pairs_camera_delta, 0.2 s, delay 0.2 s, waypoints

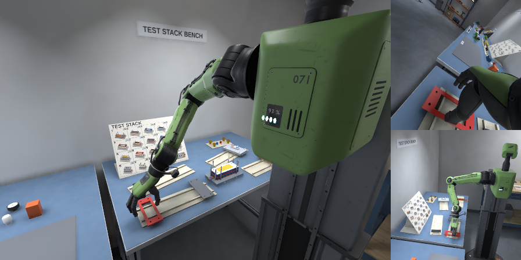R -189 297 683, 1 92 39, -86 21 -46, 69, tips 15 5 124, 24 89 126, 7 88 125, -10 41 66. Base. Camera 559, 1 -95 -32

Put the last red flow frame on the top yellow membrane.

position x=+0 y=-5 z=+24 rotation rx=+1.8 ry=+0.7 rz=-3.5 grip=+1 thumb thumb_x=+0 thumb_y=-1 thumb_z=+1 index index_x=+0 index_y=+0 index_z=+0 middle middle_x=+0 middle_y=+0 middle_z=+0 ring ring_x=+0 ring_y=+0 ring_z=+0 | base forward=+0 left=+0 turn_left=+0.1
